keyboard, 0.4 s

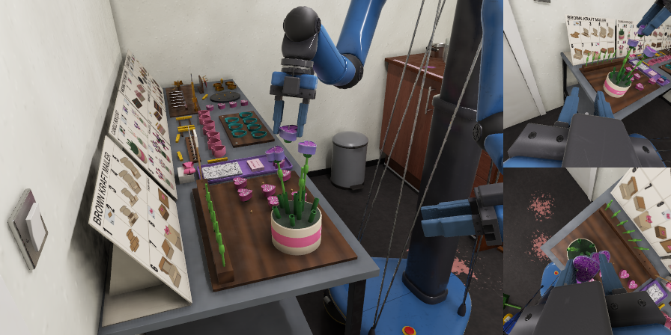R 61 336 783, -17 94 -28, -96 -9 27, 42. L 277 403 517, -88 34 33, 35 0 94, 30. Base. Camera 660, -3 48 88, 100 6 0

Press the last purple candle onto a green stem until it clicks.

R> d13 f10 s23 i4 q13 l2 x10
